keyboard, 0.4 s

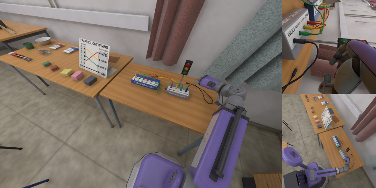R 439 464 519, 23 55 80, -88 -22 41, 7, tips 17 29 104, 18 67 105, 6 36 87, -8 32 78, -18 32 70. Base. Head 23 49. Camera 610, 0 75 66, 100 0 0

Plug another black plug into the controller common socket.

> d9 r8 w14 k7 e11 j9
